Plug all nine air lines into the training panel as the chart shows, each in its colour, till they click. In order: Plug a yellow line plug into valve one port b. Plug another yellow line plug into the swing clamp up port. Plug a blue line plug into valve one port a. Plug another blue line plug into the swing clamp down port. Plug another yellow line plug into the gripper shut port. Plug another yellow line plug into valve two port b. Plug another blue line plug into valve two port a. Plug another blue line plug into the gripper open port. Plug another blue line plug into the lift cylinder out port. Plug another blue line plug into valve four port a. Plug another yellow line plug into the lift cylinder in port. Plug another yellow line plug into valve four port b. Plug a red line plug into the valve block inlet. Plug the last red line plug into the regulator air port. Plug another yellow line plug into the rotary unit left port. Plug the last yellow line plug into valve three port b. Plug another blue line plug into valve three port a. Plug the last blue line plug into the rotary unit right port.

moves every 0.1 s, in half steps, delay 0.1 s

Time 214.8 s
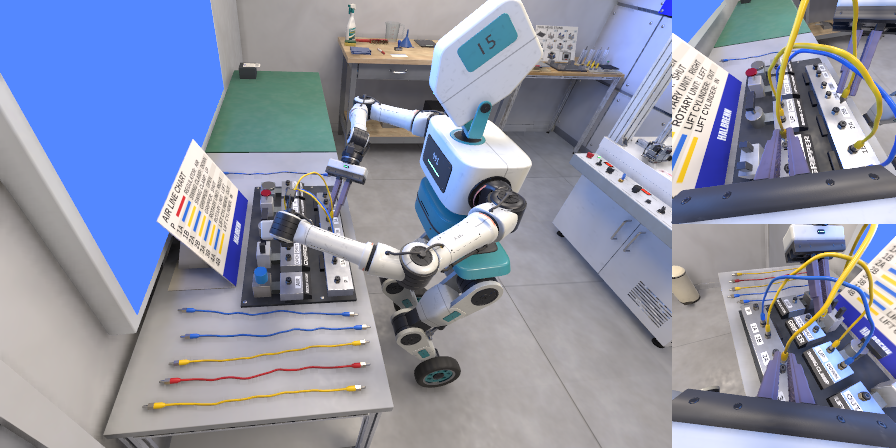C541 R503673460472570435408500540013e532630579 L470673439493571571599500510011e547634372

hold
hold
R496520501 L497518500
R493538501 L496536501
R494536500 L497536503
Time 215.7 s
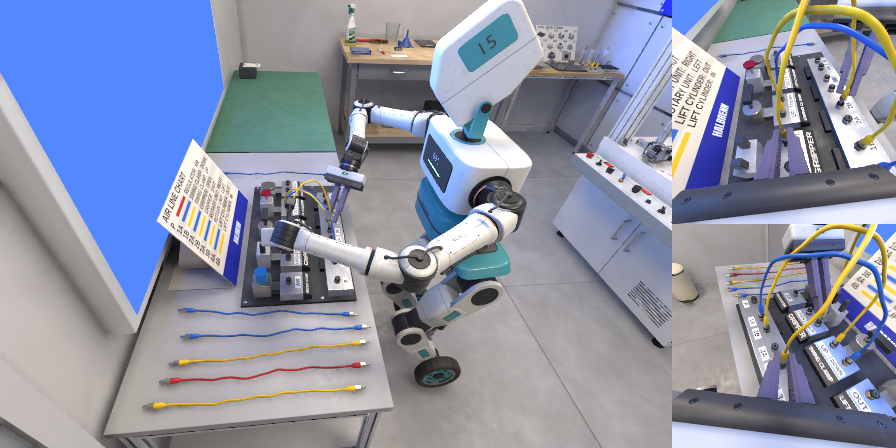C541 R502681460471570435408500540013e532634579 L469680439492570571599500511011e547637372

hold
hold
R498518501e499500498 L500520500
R498528501e499502498 L500528500
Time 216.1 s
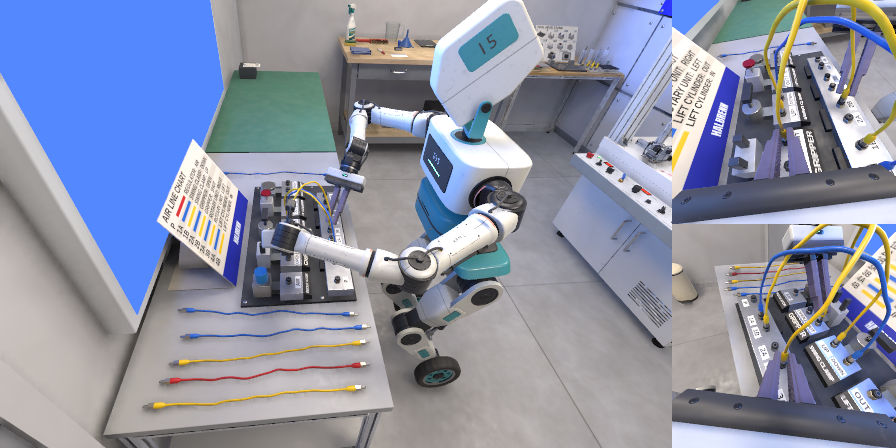C541 R502682460471570434408500540013e532635579 L469681439492570571599501511011e547638372

R498534501 L500536500
R500540503 L500540500
R500538503506502495500 L500534500
hold
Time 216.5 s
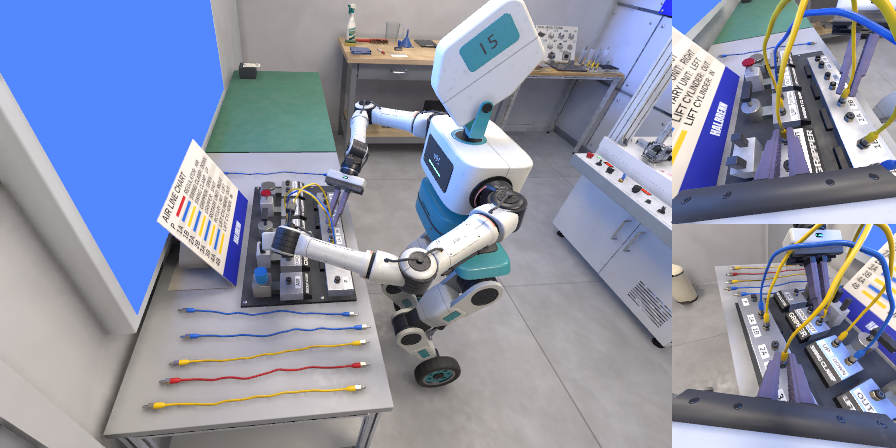C541 R502683460470568433408499540012e533636580 L469682439492569572599501511011e547639373

hold
R498514501 L500516500
R498500501 L500502500
R498498501 L502498499
hold
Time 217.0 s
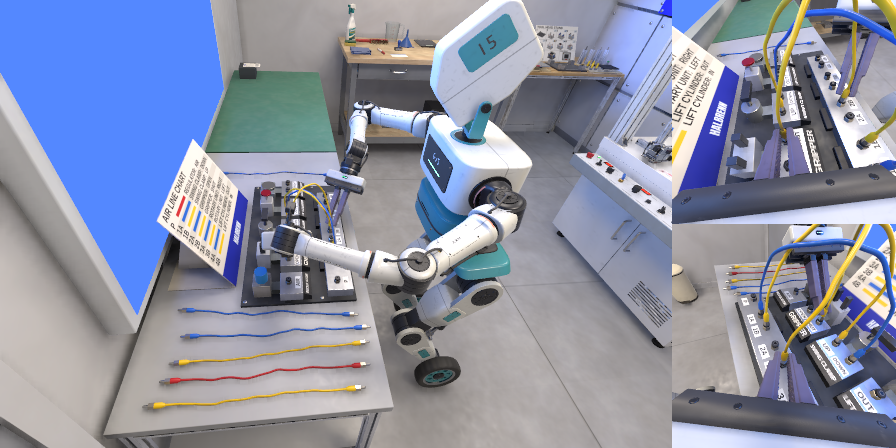C541 R502683460471570434408500540012e532635579 L469682439492570571599500511011e547638373

hold
R498498501500500500512 L502498499499500498513
hold
hold
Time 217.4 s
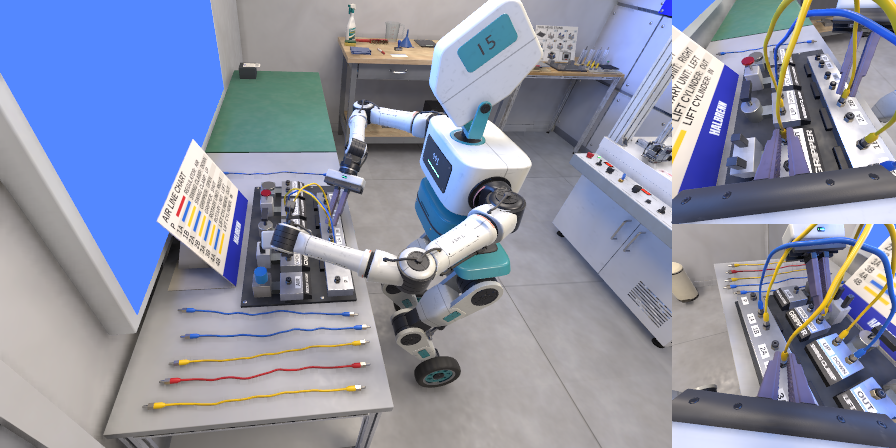C541 R502683460472571435408501540012e532635579 L469682439492570571599500511011e547638373

hold
hold
hold
R509486516 L501486483500500500492
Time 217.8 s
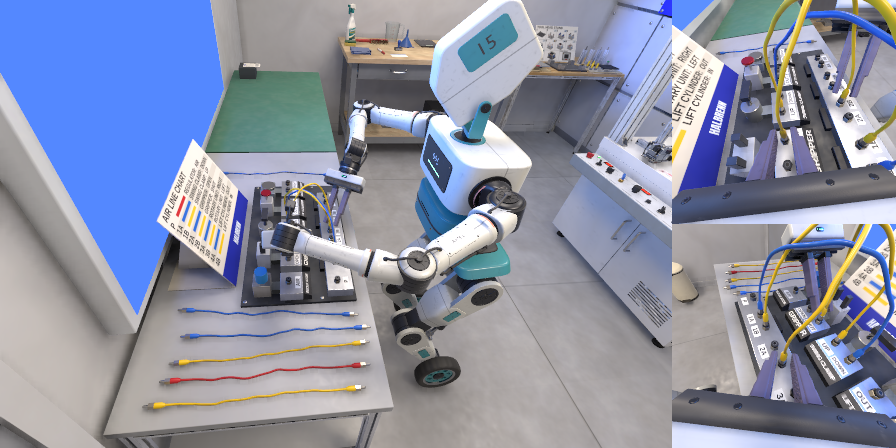C541 R502683460472570435408500540024e532635579 L469682439493571570599500511024e547638372

R523462547 L505462451
R534452550499504490500 L515452426497490497500
R542460527496508471500 L530462423489472488500e548464436
R546478492496512456500 L543482428484458479500
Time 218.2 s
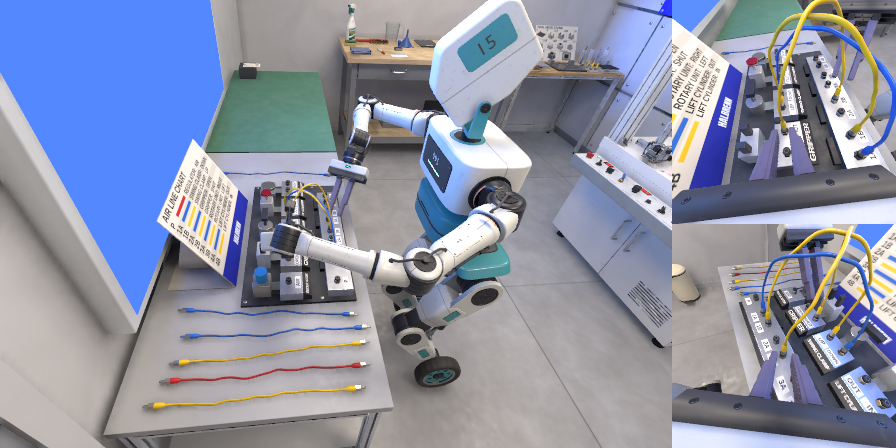C541 R506676468473571435409503542024e537631586 L471676429491571569599499514016e550635368

R546494462495514449500e471490464 L555502435484452476500
R549502438496516447500 L563514439483452475500
R556504424499516450500 L573518438482450473500
R559504416497516454500 L581518437480450475500
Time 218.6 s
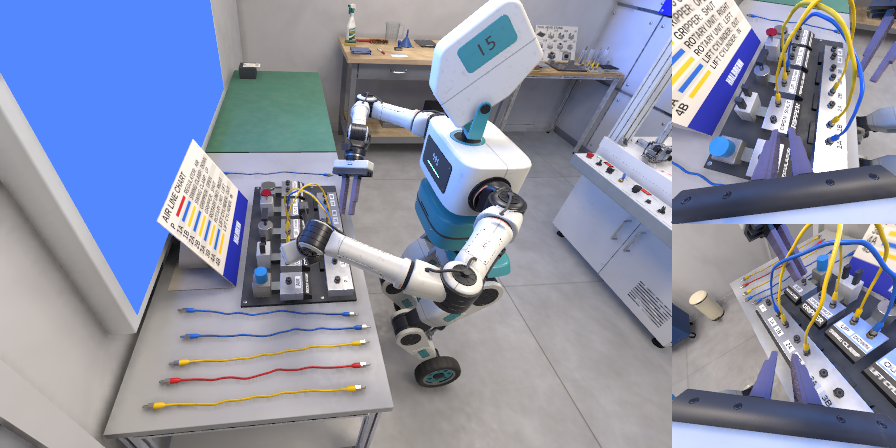C541 R515674463490575434419531549024e532629580 L480675416483580557589489543016e565629353

R561504406495516461500 L588518436480450475500
R559502400492518467500 L589518438482450473500
R556500397489520472500 L586516440480450475500
R549498398486520475500e479516422 L580514446480450475500
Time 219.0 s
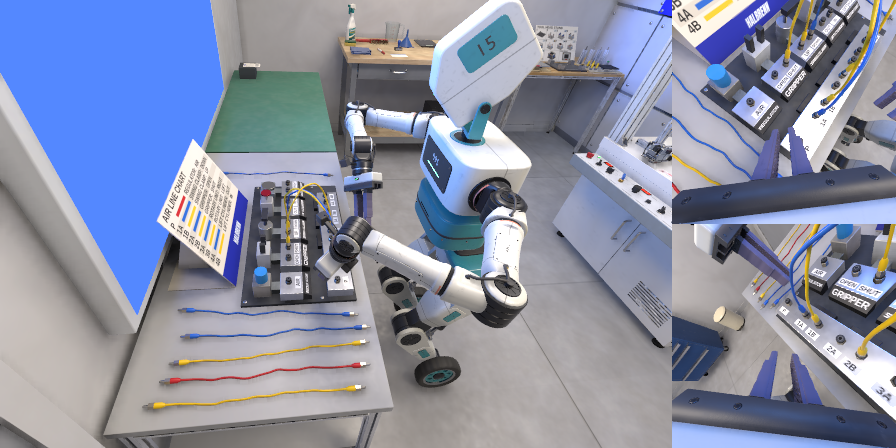C541 R528674444506574433440556556024e523631562 L498678403480591537564483575016e581625344

R543500401482522476500e486526430 L571514453480450475500
R536502404477524477500e493542437 L562516461480450475500
R528506408475524474500 L553520467479450476500
R522508414476524476500 L541524474480454477500
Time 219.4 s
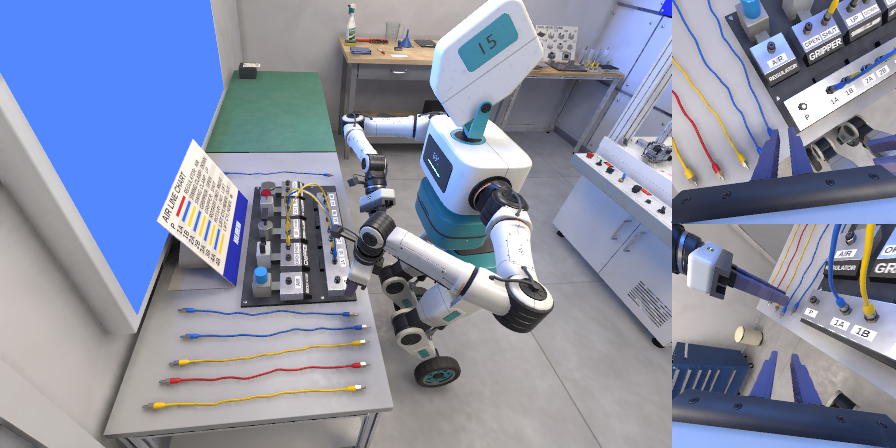C541 R539675419508563423465574557024e520637545 L517682390488598515523488597016e589624342

R516512425479520479500 L532534482483460480500
R509510447484514485500 L520530490488472486500
R500504476491508492500 L509514495495488494500
hold
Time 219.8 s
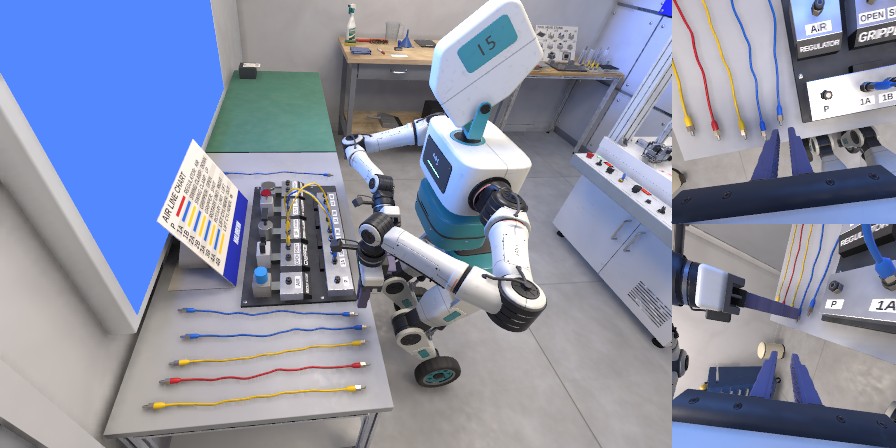C541 R544677403506550414486586549024e523652534 L524688386499600500492500600016e586624342

hold
L498500501
R500502500
hold
L498500501
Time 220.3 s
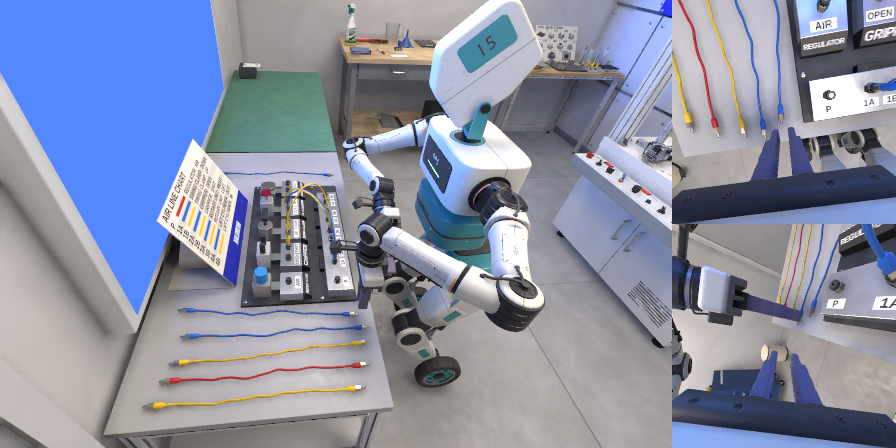C541 R543677403505548413487587547024e523654534 L524688386500600500491500600016e585624343

hold
hold
hold
L496526495500508500500e500502500
L493552492500516500500e500504500
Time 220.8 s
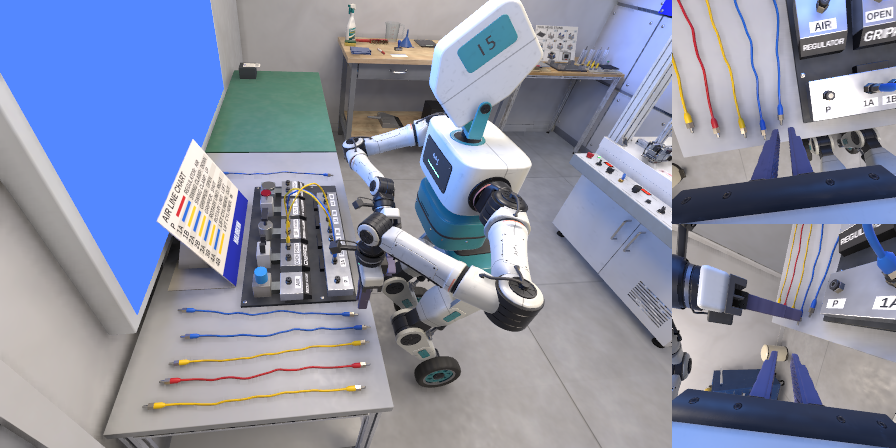C541 R543677403505548413487587547024e523654534 L524689386499600500492500600016e585624343

L496560493500512500500e496514501
L499550496500504500484e500514500
L500530500
L500510500
